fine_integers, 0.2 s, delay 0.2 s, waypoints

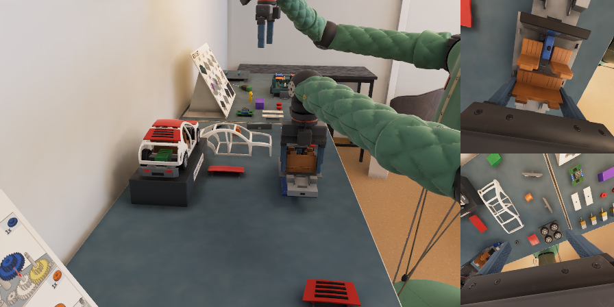R 739 -35 1188, 0 0 -100, 0 -100 0, 110. L 534 377 923, 0 -1 -100, -98 -22 0, 79. Camera 418 1312 1336, 29 -88 -38, -95 -32 1
73872,-3529,118751,31391,-3,-27,11000,53405,37676,92284,24469,-19633,44,7933

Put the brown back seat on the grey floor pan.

73905,-3510,118750,31402,-1,-12,11000,53405,37676,91484,24402,-19746,35,7163
